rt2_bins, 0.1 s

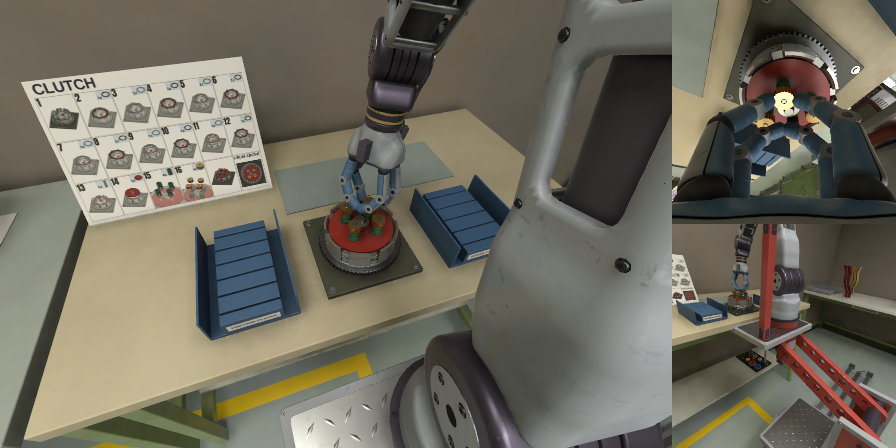R 644 -15 979, -12 18 -98, -84 -54 0, 18, tips 19 -16 146, 18 17 146, -18 5 142, -18 -5 142. Base. Head -19 49. Camera 287 165 1374, 62 -21 -76, -32 -95 0

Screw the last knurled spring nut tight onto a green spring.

0 130 128 128 128 128 90 249 128 124 130 128 134 132 128 131 130 128 125 130 128 128 128 128 128
